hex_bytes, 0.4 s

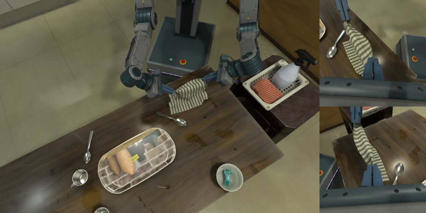R 24 783 455, 76 65 5, 7 -1 -100, 2. L 192 769 510, -66 73 17, 25 0 97, 2. Camera 1418, -3 90 43, 100 3 0

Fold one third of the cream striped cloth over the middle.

5D95C49247FE80E7FBFFF735A26AE27687938AFF8B
